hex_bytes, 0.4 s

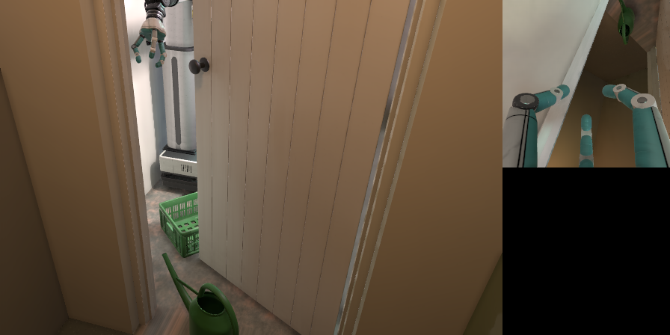R -341 382 1394, -2 73 -69, 99 -7 -10, 58, tips 0 -37 147, 31 18 147, -32 19 147. Camera 1435, 2 50 87, 100 -5 0

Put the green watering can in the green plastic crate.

51195FACB6C67FF7DD979800800800800800800800800800
